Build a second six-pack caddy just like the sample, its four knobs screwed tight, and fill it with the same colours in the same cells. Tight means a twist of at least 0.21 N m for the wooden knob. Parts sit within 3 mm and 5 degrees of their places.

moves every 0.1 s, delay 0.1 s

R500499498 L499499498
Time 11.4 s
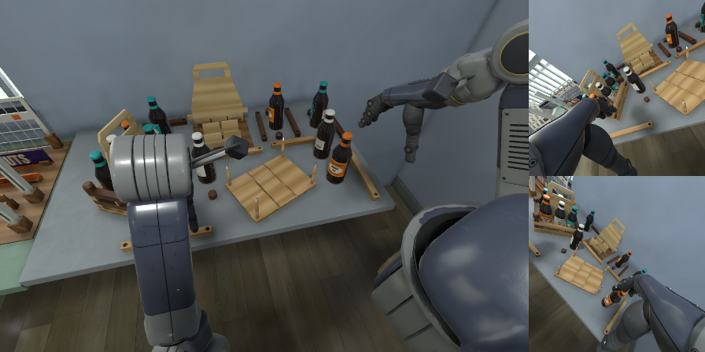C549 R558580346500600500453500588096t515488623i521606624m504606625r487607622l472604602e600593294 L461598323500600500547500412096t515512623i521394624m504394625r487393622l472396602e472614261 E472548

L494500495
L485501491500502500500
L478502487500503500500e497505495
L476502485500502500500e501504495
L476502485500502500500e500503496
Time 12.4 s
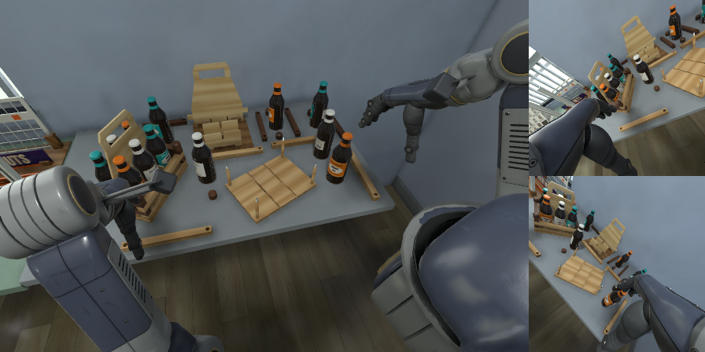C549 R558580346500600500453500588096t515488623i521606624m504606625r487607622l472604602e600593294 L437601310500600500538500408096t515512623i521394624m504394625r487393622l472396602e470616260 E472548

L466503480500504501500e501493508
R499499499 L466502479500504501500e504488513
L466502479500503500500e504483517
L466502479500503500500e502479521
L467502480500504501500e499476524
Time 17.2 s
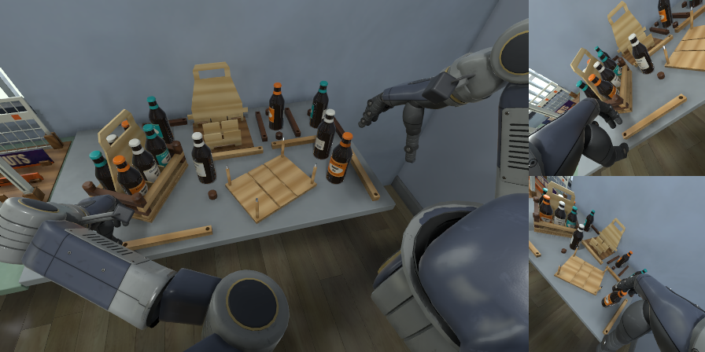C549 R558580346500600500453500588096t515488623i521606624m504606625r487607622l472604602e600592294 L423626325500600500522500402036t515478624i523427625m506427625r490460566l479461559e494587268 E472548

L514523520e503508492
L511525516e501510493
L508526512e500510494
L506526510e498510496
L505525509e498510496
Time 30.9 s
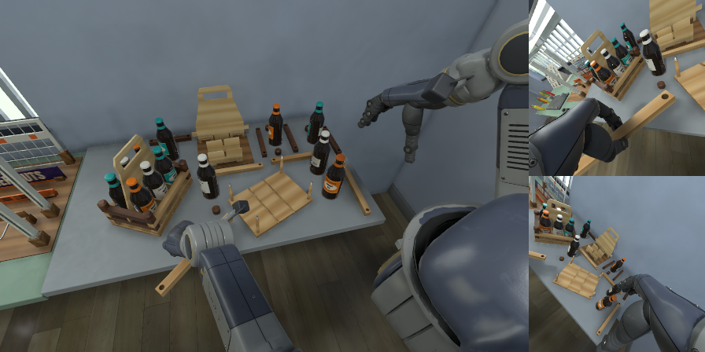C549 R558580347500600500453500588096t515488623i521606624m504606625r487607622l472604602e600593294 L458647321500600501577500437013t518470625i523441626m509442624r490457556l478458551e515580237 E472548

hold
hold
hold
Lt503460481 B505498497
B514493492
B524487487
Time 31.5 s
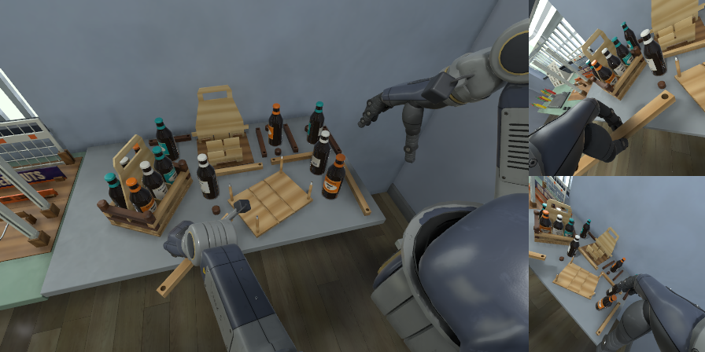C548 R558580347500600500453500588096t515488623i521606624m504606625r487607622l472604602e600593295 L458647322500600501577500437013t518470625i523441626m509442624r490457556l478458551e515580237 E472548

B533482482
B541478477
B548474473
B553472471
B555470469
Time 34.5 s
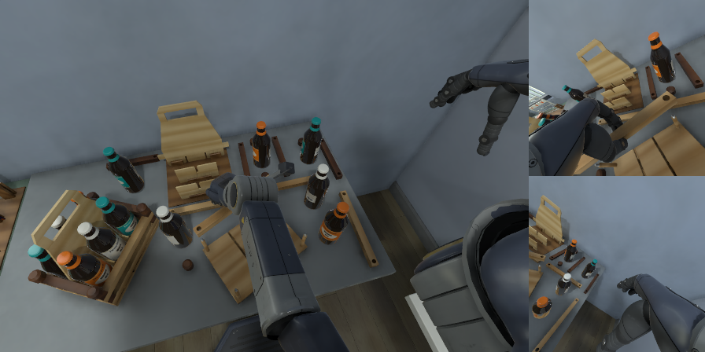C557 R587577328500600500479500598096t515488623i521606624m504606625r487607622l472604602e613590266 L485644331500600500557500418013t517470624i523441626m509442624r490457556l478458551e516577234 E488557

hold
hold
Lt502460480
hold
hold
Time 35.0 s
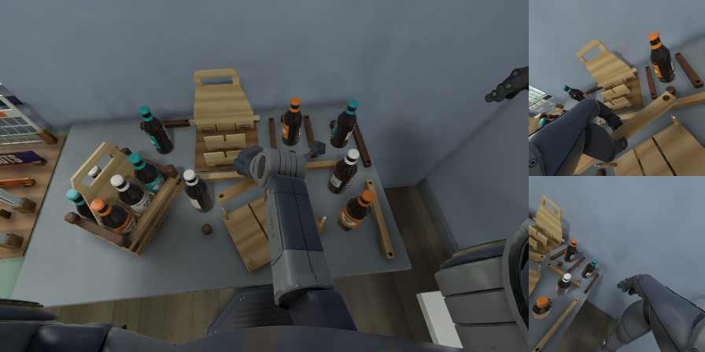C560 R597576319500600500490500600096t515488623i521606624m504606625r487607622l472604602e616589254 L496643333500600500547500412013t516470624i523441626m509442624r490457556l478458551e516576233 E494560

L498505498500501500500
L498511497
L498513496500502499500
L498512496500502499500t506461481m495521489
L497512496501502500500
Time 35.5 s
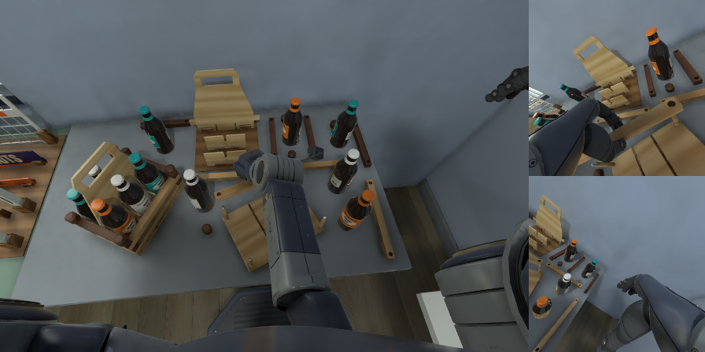C560 R597576319500600500490500600096t515488623i521606624m504606625r487607622l472604602e616589254 L495648332501600500545500411013t514469624i523442626m510441625r490457556l478458551e516579233 E494560

L498512496501502500500
L498507496t507461481m497520489
hold
Lm498519490
Li498520492m500517492
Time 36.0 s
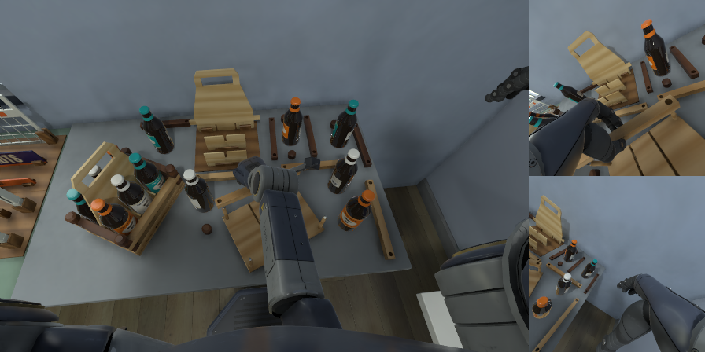C560 R597576319500600500490500600096t515488623i521606624m504606625r487607622l472604602e616589254 L495652331501600501544500410014t514469624i522441626m505441625r490457556l478458551e515581231 E494560

hold
Li497519493m499518491
Lt505461481i495516494
hold
hold
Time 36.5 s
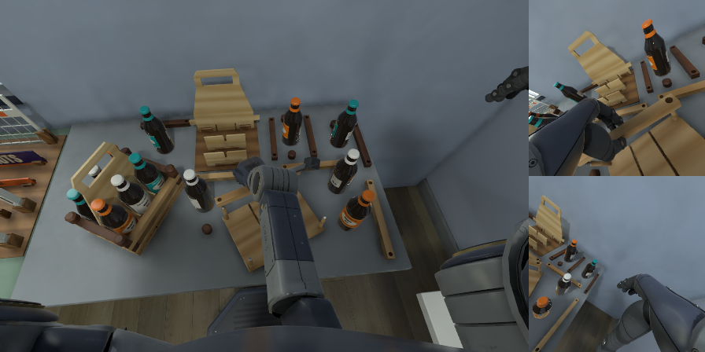C560 R597576319500600500490500600096t515488623i521606624m504606625r487607622l472604602e616589254 L495652331501600501544500410011t516467624i526442626m506441626r490457556l478458551e515581231 E494560

Lt504464482i496518492m499519489
hold
Li495517493m498520488
Lt506464482i495513495m494524485
Lt508464482i495513495m496523486
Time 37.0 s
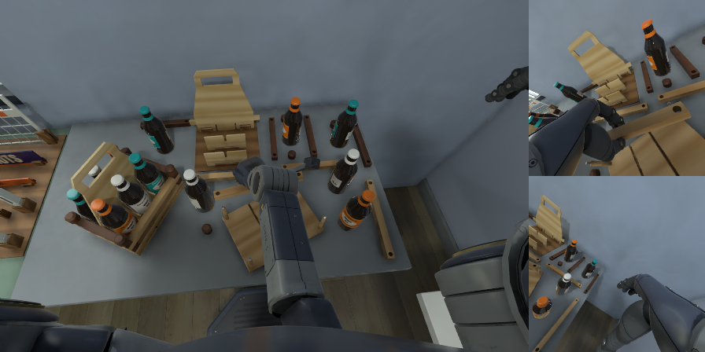C560 R597576319500600500490500600096t515488623i521606624m504606625r487607622l472604602e616589254 L495652331501600501544500410011t513467624i526443626m506440626r490457556l478458551e515581231 E494560

Li495517493m501518490
hold
Li495518492m499519490
Li496519492m498520489
hold
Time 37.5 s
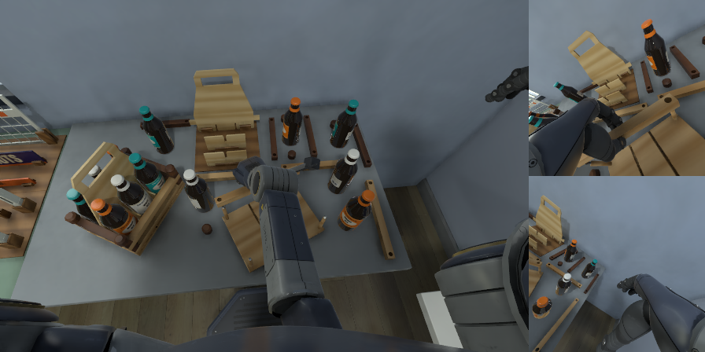C560 R597576319500600500490500600096t515488623i521606624m504606625r487607622l472604602e616589254 L495652331501600501544500410011t515467624i524441626m507440625r490457556l478458551e515581231 E494560

Lt506465483i496518493m498519490
Lt505471487i496513495m499516492
Lt505475491i497511496m499513494
Lt504479492i497511496m498512494
Lt503482494m498510495
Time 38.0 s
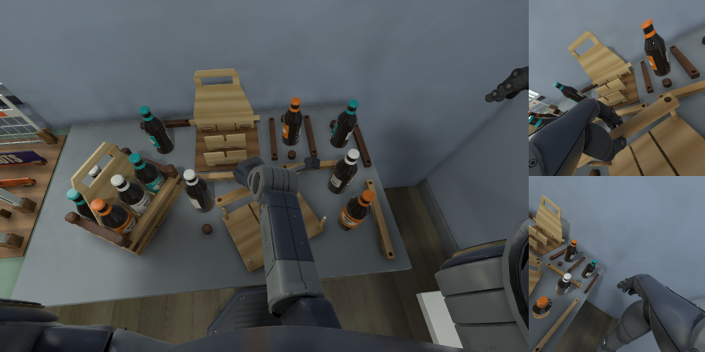C560 R597576319500600500490500600096t515488623i521606624m504606625r487607622l472604602e616589254 L495652331501600501544500410012t516467624i525441626m507440625r490457556l478458551e515581231 E494560

Lt502483494i497511496m499509496
Lt502484495m500508497
Li498510497m501507497
Lt502484495
Lt502484495i498509497m500506497
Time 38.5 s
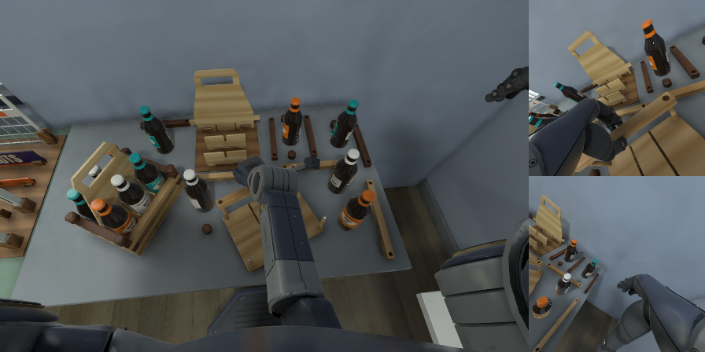C560 R597576319500600500490500600096t515488623i521606624m504606625r487607622l472604602e616589254 L495652331501600501544500410013t516469624i525441626m505441625r490457556l478458551e515581231 E494560

Lt502485495
hold
L500499499
hold
hold
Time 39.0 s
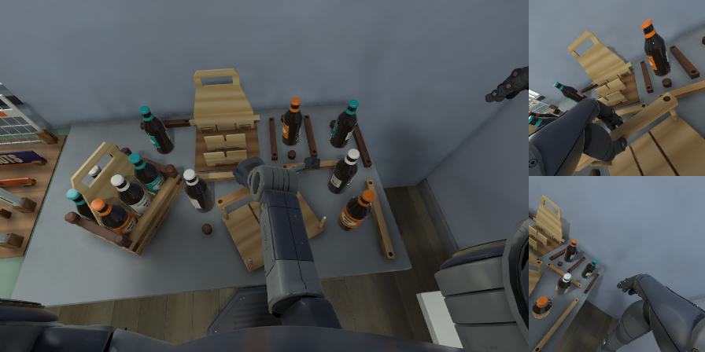C560 R597576319500600500490500600096t515488623i521606624m504606625r487607622l472604602e616589254 L495652331501600501544500410013t516469624i525441626m506441625r490457556l478458551e515581231 E494560

Lt501485496
hold
hold
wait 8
L500500499
L500500500500498499500
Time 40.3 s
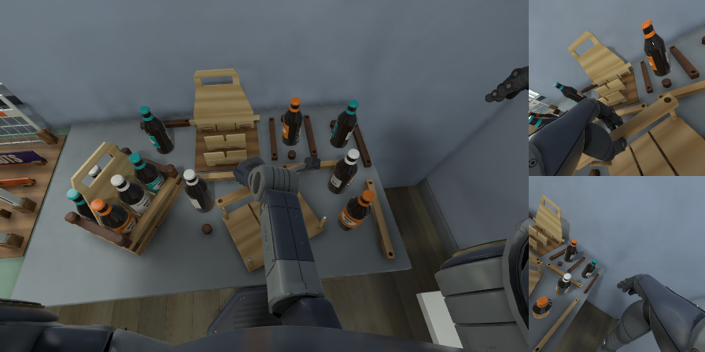C560 R597576319500600500490500600096t515488623i521606624m504606625r487607622l472604602e616589254 L495652331501600501544500410013t515469624i525442626m506441625r490457556l478458551e515581231 E494560

L500500500500497499500
L500499500501497500500
hold
hold
hold
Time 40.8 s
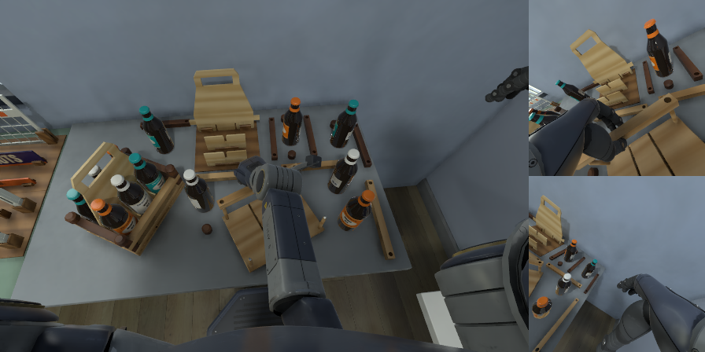C560 R597576319500600500490500600096t515488623i521606624m504606625r487607622l472604602e616589254 L496652332501600502547501412013t515469624i525442626m506441625r490457556l478458551e514581232 E494560

L498500499
L498500498501499500500
L498501498
L499501498
L499502499
L500502499e501498502
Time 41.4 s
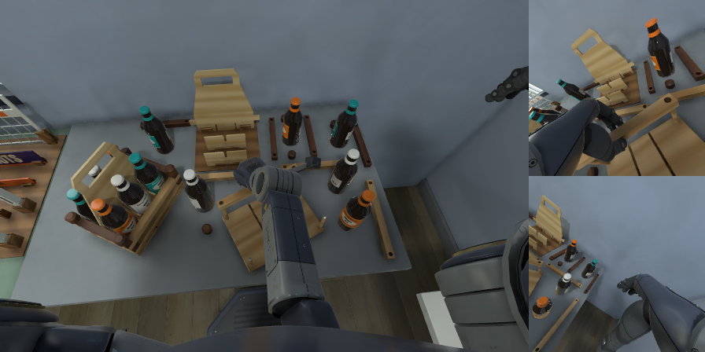C560 R597576319500600500490500600096t515488623i521606624m504606625r487607622l472604602e616589254 L495652331501600502548502412013t515469624i525442626m506441625r490457556l478458551e514582231 E494560

L499502499
L499502499
L499503499
L499503499i497509497m500505498
L498503499
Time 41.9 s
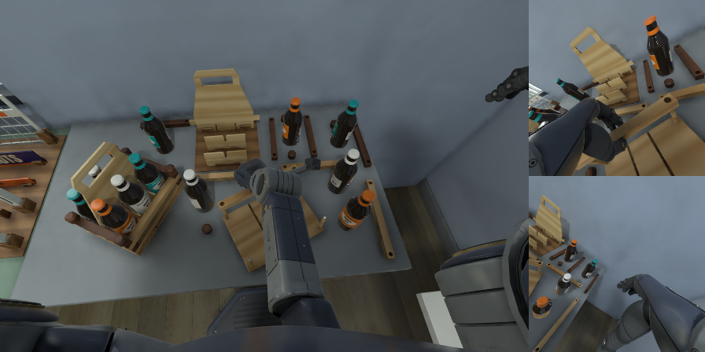C560 R597576319500600500490500600096t515488623i521606624m504606625r487607622l472604602e616589254 L496654331501600502548502412013t515469624i525442626m506441625r490457556l478458551e514582231 E494560

L498504499
L499504499
L500505499
L499505499
L499505499
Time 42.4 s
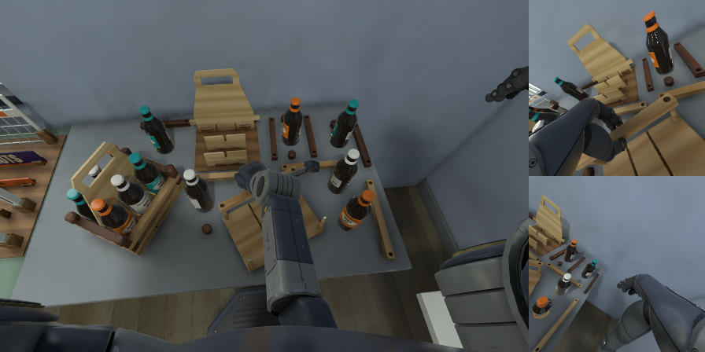C560 R597576319500600500490500600096t515488623i521606624m504606625r487607622l472604602e616589254 L495657331501600502548502412013t515469624i524441626m506441625r490457556l478458551e514584232 E494560

L499505499
L499505499
L499505499
L499505499
L499504499
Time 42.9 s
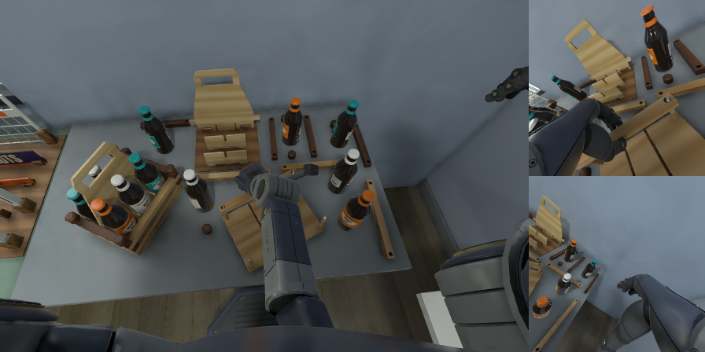C560 R597576319500600500490500600096t515488623i521606624m504606625r487607622l472604602e616589254 L495660331501600502548502412013t515469624i524442626m506441625r490457556l478458551e513586232 E494560

L499504499
L499505499
L499505499
L499505499
L499505499
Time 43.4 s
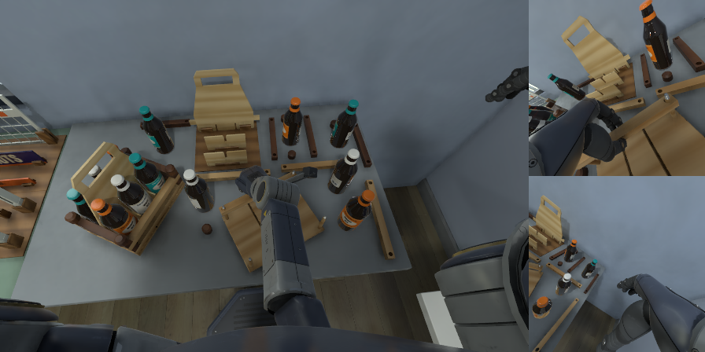C560 R597576319500600500490500600096t515488623i521606624m504606625r487607622l472604602e616589254 L495663332501600502548502412013t515469624i524442626m506441625r490457556l478458551e512588232 E494560

L499505499
L499504499
L499504499
L499505499
L499505499
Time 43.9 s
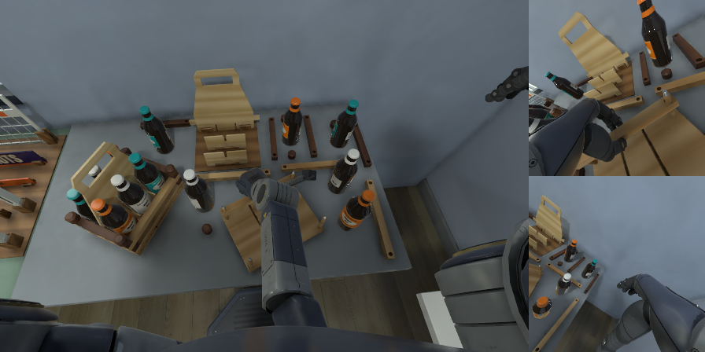C560 R597576319500600500490500600096t515488623i521606624m504606625r487607622l472604602e616589254 L495666332501600502548502412013t515469624i524442626m506441625r490457556l478458551e511590233 E494560

L498505499e500500502
L499505499
L499505499
L499506499
L499505499
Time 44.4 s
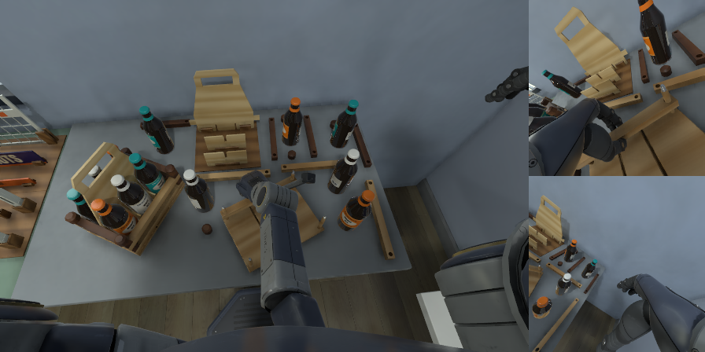C560 R597577319500600500490500600096t515488623i521606624m504606625r487607622l472604602e616589254 L495669332501600502548502412013t515469624i524442626m506441625r490457556l478458551e510591233 E494560

L499505499
L499505498
L499505498
L499505498
L499505499
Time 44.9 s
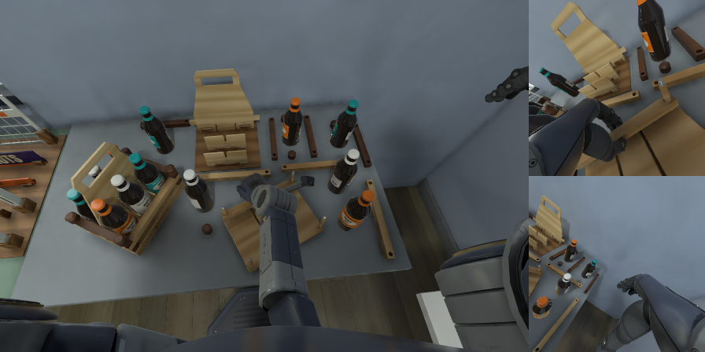C560 R597577319500600500490500600096t515488623i521606624m504606625r487607622l472604602e616589254 L495673331501600502548502412013t515469624i524442626m506441625r490457556l478458551e509593234 E494560

L499505499
L499504499
L499505499
L499504499
L499502499
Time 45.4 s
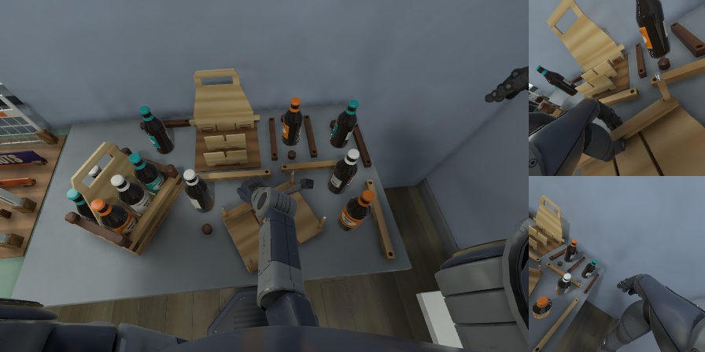C560 R597576319500600500490500600096t515488623i521606624m504606625r487607622l472604602e616589254 L495676331501600502548502412013t515469624i524442626m506441625r490457556l478458551e508595234 E494560

L499501499
hold
hold
L499501499500500499500t501493498i499505498m500503499
Lt500499500i500499500m500500501
Lt500501500i500498500m500498500
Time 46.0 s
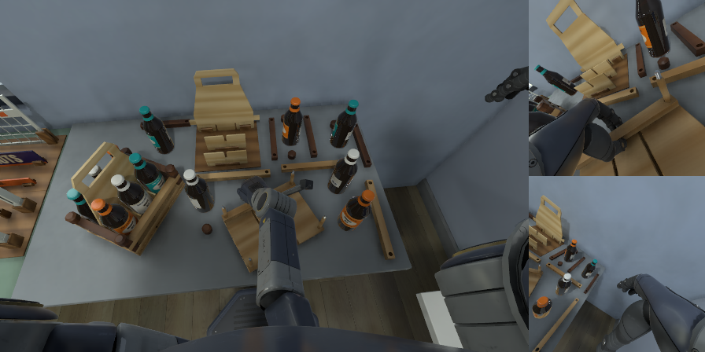C560 R597577319500600500490500600096t515488623i521606624m504606625r487607622l472604602e616589254 L495676332501600503548502412013t515469625i524442626m506441625r490457556l478458551e508595234 E494560

Lt500502500i500497500m500497500
Lt500504500i500496500m500496499
L500501499t500508500i500489500m500492500r500501502l500501501
Lt500515499i500486499m500488500r500503503l500500503
Lt501516499i500490499r500502506l500501503
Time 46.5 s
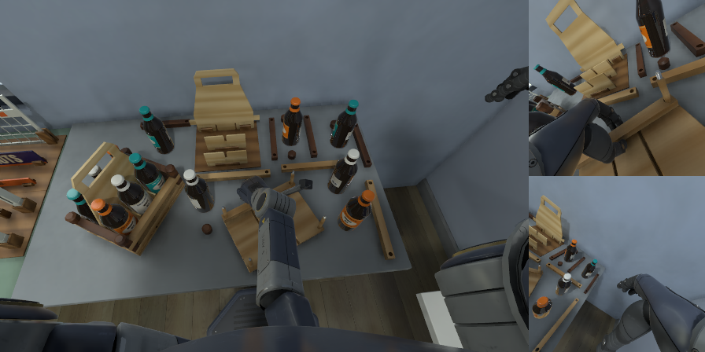C560 R597577319500600500490500600096t515488623i521606624m504606625r487607622l472604602e616589254 L495676332502600503548501412026t515473624i524433626m506433625r490458557l478459552e508595234 E494560

Lt501514499r500501504l501502506
Lt500508500
Lr500500502l500500503e496506498
Lt500501501r500500502l500500502e488517493
Lt500499501r500500502e480526491
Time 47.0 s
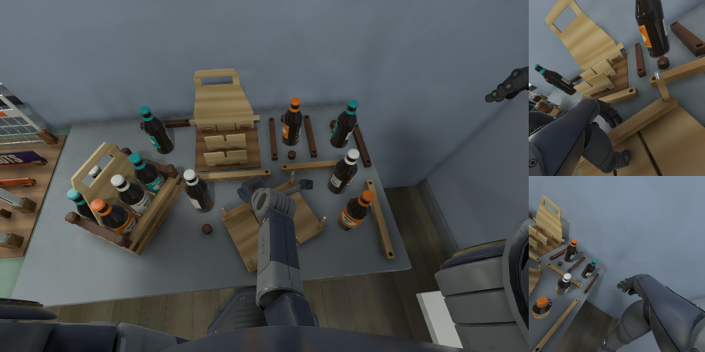C560 R597577319500600500490500600096t515488623i521606624m504606625r487607622l472604602e616589254 L495676331502600502548501412049t515489623i524425625m506426625r490460562l478460558e506598233 E494560

Lt500497501r500500502e476528492
Lt500496501r500500502e475528494
Lt499495500r500500502e473527497
Lt499494500e472525499
Lt499494500e471523502
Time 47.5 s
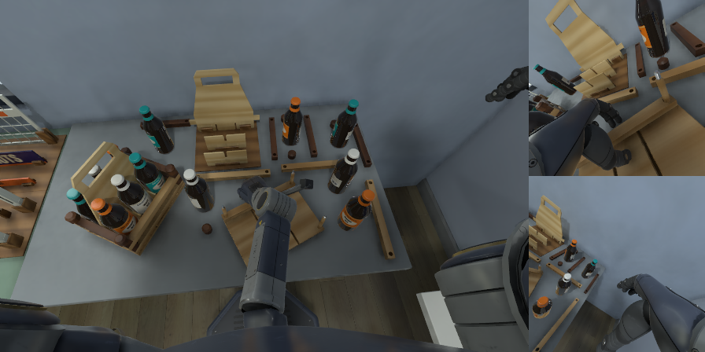C560 R597576319500600500490500600096t515488623i521606624m504606625r487607622l472604602e616589254 L496676332502600502548501412047t515487625i524425625m506426625r490460565l479461559e495610230 E494560

Lt500494500e471522504
Le471520506
Lt500495499e472518508
Le473515510
Le474513511
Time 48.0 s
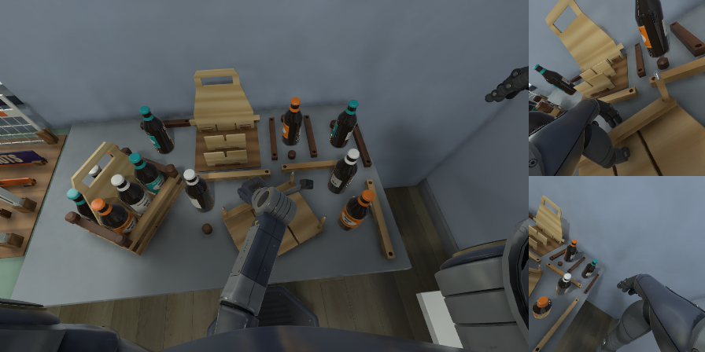C560 R597576319500600500490500600096t515488623i521606624m504606625r487607622l472604602e616589254 L496676331502600502548501412042t515482624i524425625m506426625r490460566l479461559e476623234 E494560

Le476511511
Lt500498500e479509511
Le481507511
Lt500499500e483506511
Le485504510
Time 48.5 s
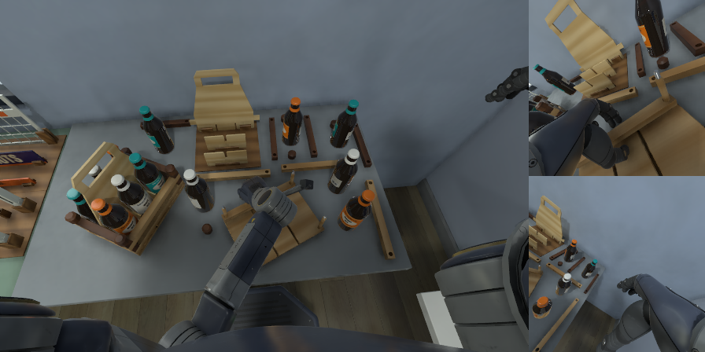C560 R597576319500600500490500600096t515488623i521606624m504606625r487607622l472604602e616589254 L496676331502600502548501412040t515481624i524425625m506426625r490460566l479461559e467627238 E494560

Lt500500501e487503510
Le488503509
Lt500501501e489503509
Le490502509
Lt500502500e491501508
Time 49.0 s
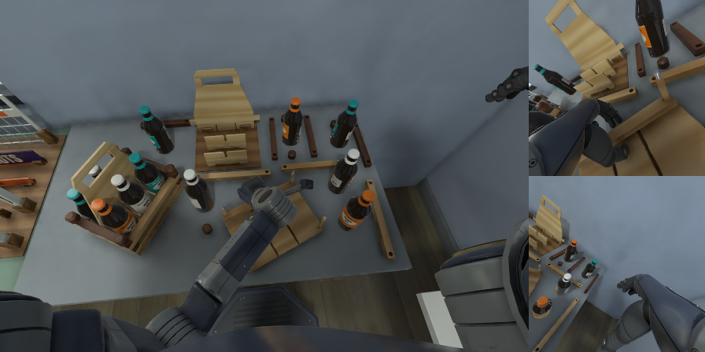C560 R598576319500600500490500600096t515488623i521606624m504606625r487607622l472604602e616589254 L496676331502600502548501412040t515480625i524425625m506426625r490460566l479461559e458629244 E494560

Le491501508
Lt500503500e492501508
Lt500503500e492501508
Lt500503500e493500508
L499498500
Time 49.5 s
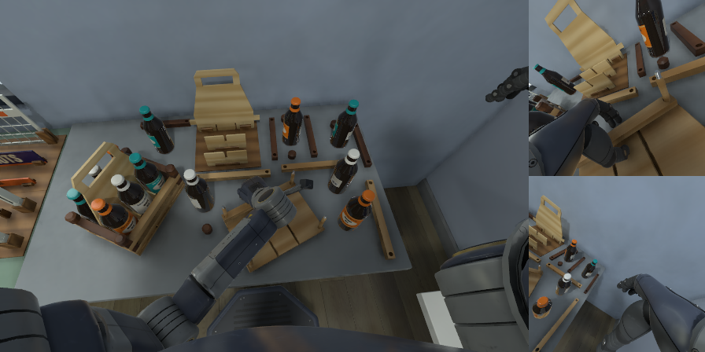C560 R598576319500600500490500600096t515488623i521606624m504606625r487607622l472604602e617589254 L496676331502600502548501412040t515481624i524425625m506426625r490460566l479461559e454630248 E494560

L499488500t500504500e497500505
L499477501
L499472501t500498500
L500472500
L500471500
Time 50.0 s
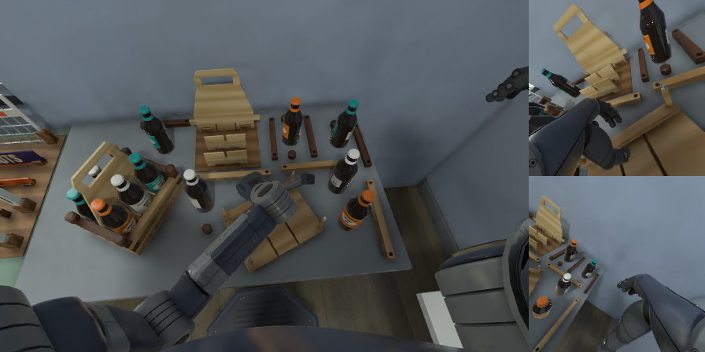C560 R598576318500600500490500600096t515488623i521606624m504606625r487607622l472604602e617589254 L496667331502600502548501412043t515483624i524425625m506426625r490460566l479461559e454629250 E494560

L499470499
L499470498
L498470497
L495473492500503500500
L491478485500506501500
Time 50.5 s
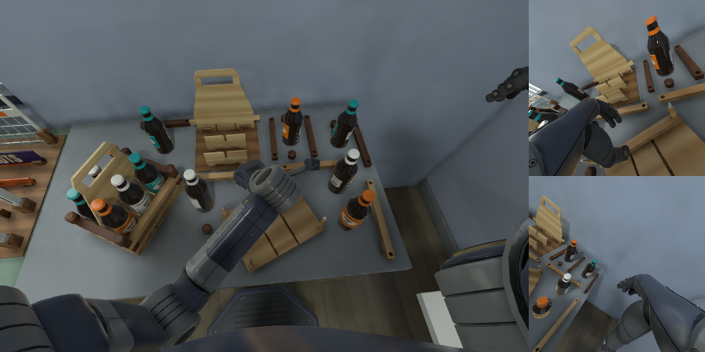C560 R598576318500600500490500600096t515488623i521606624m504606625r487607622l472604602e616589254 L495651331502600503547501412041t515482625i524425625m506426625r490460566l479461559e455629252 E494560

L486486477500511501500
L482492470499515500500
L478494466499517500500
L476494466500518501500
L478495465500518501500
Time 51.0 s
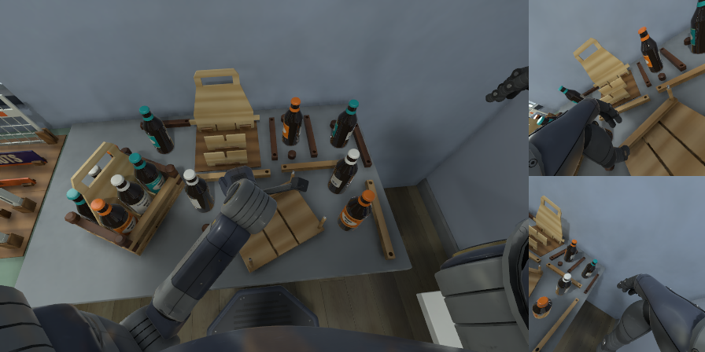C560 R597576318500600500490500600096t515488623i521606624m504606625r487607622l472604602e616589254 L488645318502600501527501404041t515481625i524425625m506426625r490460566l479461559e445631241 E494560

L479496464499518500500
L478497464499518500500
L477499465499518501500
L476501469499518500500
L475502475499518500500
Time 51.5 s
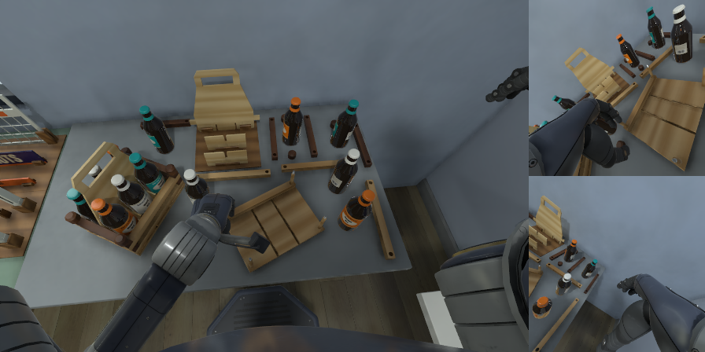C560 R598576319500600500490500600096t515488623i521606624m504606625r487607622l472604602e617589254 L476643299500600500492500400041t515481624i524425625m506426625r490460566l479461559e426625219 E494560

L475503483500517500500
L476505488500516500500
L476505490500516500500
L476505492500516500500
L477506492500515500500
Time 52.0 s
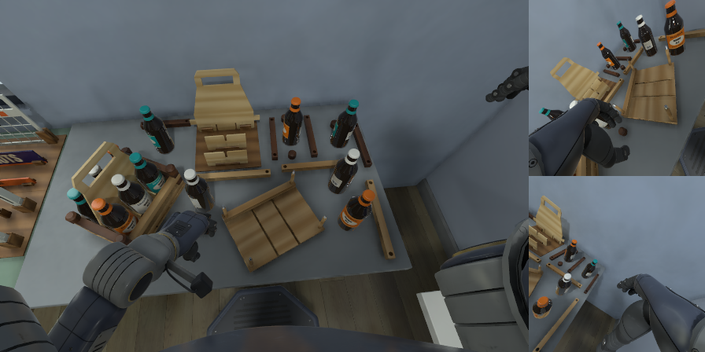C560 R598576319500600500490500600096t515488623i521606624m504606625r487607622l472604602e617589254 L463645290500600499461500408041t515481624i524425625m506426625r490460566l479461559e413610201 E494560

L479506492500514499500
L480505492500513499500
L481505493500513500500
L482505493500512500500e483480499
L483504493500511500500e492486496
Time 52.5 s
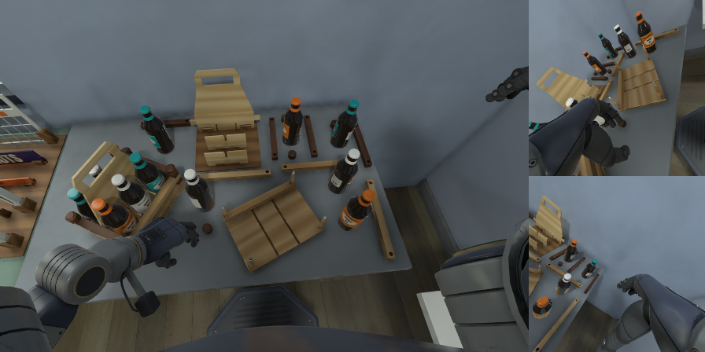C560 R598576319500600500490500600096t515488623i521606624m504606625r487607622l472604602e617589254 L451648287500600499438500422041t515481625i524425625m506426625r490460566l479461559e399597198 E494560

L483504492500511500500e498491495
L484503493500510500500e501495495
L490501496500506500500e501498498
hold
hold
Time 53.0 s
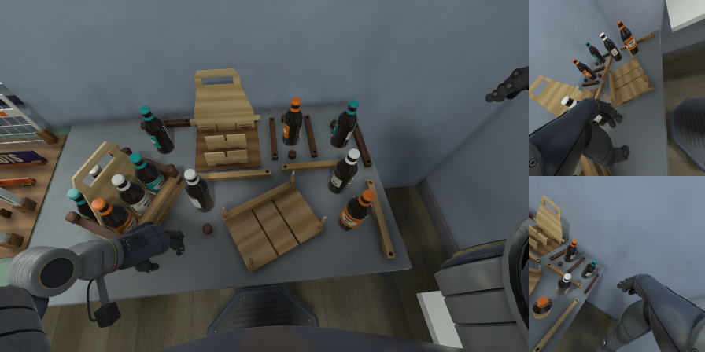C560 R598576319500600500490500600096t515488623i521606624m504606625r487607622l472604602e617589254 L443649284500600499425500434041t515481624i524425625m506426625r490460566l479461559e398592196 E494560

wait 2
L500500499
Rr500498500
Ri501500500m501500500r500475500l501490505
Ri502500500m502500500r501445484l504460505
Ri502500500r502441459l507438483
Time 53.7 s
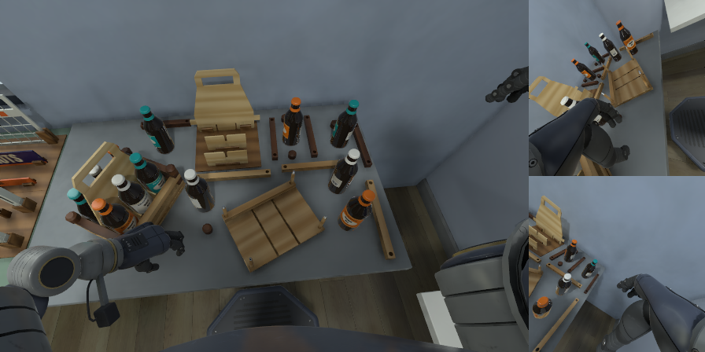C560 R598576319500600500490500600096t515488623i522605624m505606625r487590622l472598606e617589254 L443650284500600499425500434041t515481624i524425625m506426625r490460566l479461559e398592196 E494560

Rr502463446l506449456
Rr501488463l503476456
Rr501499485l500498474
Rr501500496l500500494
R499501499500499500500t500505501i500492501m500495500l500501497
